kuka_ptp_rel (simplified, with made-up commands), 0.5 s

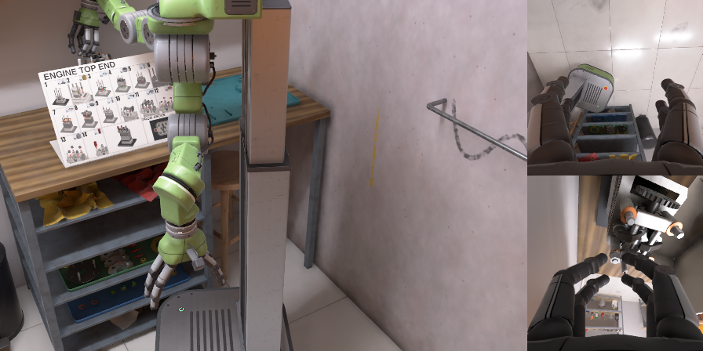R joints 58 47 19 47 94 -159 -114, 454 -630 1030, 26 27 -93, -71 70 0, 19, tips 19 -18 146, 18 18 146, -18 17 146, -18 -17 147. L joints 87 -62 93 76 129 136 -116, 96 467 925, 0 0 -100, 93 37 0, 126, tips 18 74 147, 18 -74 147, -18 -74 147, -18 74 147. Torso joints 741. Base. Camera 53 1374 1782, -11 -83 -54, -99 11 2

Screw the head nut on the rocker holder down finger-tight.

R: PTP_REL {A1 0.11, A2 0.63, A3 -0.67, A4 -0.33, A5 0.18, A6 0.10, A7 -1.41}
R: GRIP(14.3)
R: SET_thumb({thumb_x 0.0, thumb_y 4.2, thumb_z -0.7})
R: SET_index({index_x 0.0, index_y -3.7, index_z 0.3})
R: SET_middle({middle_x 0.0, middle_y -4.4, middle_z 0.2})
R: SET_ring({ring_x 0.0, ring_y 5.5, ring_z -0.2})
L: PTP_REL {A1 0.02, A2 -0.05, A3 0.00, A4 0.06, A5 0.01, A6 -0.01, A7 -0.01}
